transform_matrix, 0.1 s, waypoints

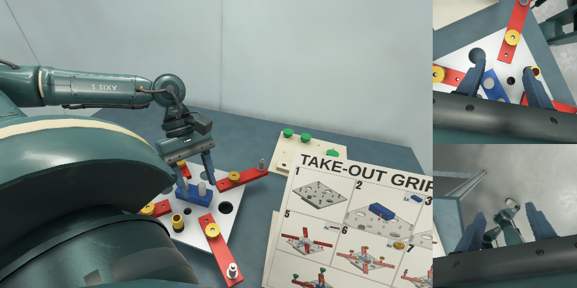R 309 -421 167, 0 0 -100, -68 -73 0, 60. L 245 318 152, -8 -51 -85, -99 15 0, 56. Base. Head 50 40. Camera 84 65 521, 49 59 -64, 76 -64 0
right matrix: 0.734 -0.679 0.003 0.309 -0.679 -0.734 -0.003 -0.421 0.004 0.000 -1.000 0.167; gripper: 0.060
left matrix: -0.124 -0.989 -0.078 0.245 -0.846 0.146 -0.513 0.318 0.519 0.003 -0.855 0.152; gripper: 0.056
base: 0.000 0.000 0.000
head: 0.871 0.699

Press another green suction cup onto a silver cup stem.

right matrix: 0.736 -0.677 0.003 0.309 -0.677 -0.736 0.000 -0.421 0.003 -0.002 -1.000 0.167
left matrix: 0.132 -0.987 0.086 0.334 -0.841 -0.158 -0.518 0.283 0.525 -0.004 -0.851 0.142
head: 0.864 0.697
